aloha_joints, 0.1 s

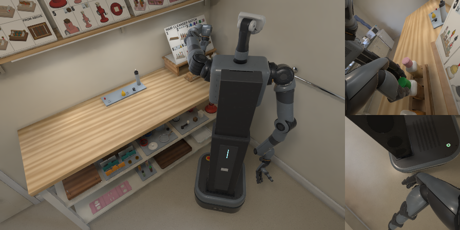R joints -22 21 -51 47 29 -41 -19, -119 -299 467, -80 -39 -46, 23 52 -82, 96, tips 17 -13 122, 29 106 123, 6 107 125, -18 107 121. L joints 90 38 -112 33 -58 113 -7, 601 264 1019, 0 0 -100, 98 -21 0, 22, tips 17 -28 123, 25 -67 124, 6 -66 124, -13 -40 63. Torso joints 704. Base. Camera -935 98 1896, 68 20 -70, 21 -97 -8
[1.573, 0.671, -1.949, 0.568, -1.010, 1.973, -0.117, 0.23, 0.017, -0.028, 0.123, 0.025, -0.067, 0.124, 0.006, -0.066, 0.124, -0.013, -0.040, 0.063, -0.390, 0.362, -0.888, 0.815, 0.505, -0.717, -0.326, 1.00, 0.017, -0.013, 0.122, 0.029, 0.106, 0.123, 0.006, 0.107, 0.125, -0.018, 0.107, 0.121, 0.704, 0.000, 0.000, 0.000]

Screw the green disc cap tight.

[1.664, 0.718, -2.002, 0.791, -1.174, 1.871, -0.396, 0.08, 0.020, -0.053, 0.114, 0.024, -0.054, 0.120, 0.006, -0.053, 0.119, -0.013, -0.040, 0.061, -0.387, 0.358, -0.889, 0.806, 0.507, -0.713, -0.328, 1.00, 0.017, -0.013, 0.122, 0.029, 0.106, 0.124, 0.006, 0.107, 0.125, -0.018, 0.107, 0.121, 0.705, 0.000, 0.000, 0.000]
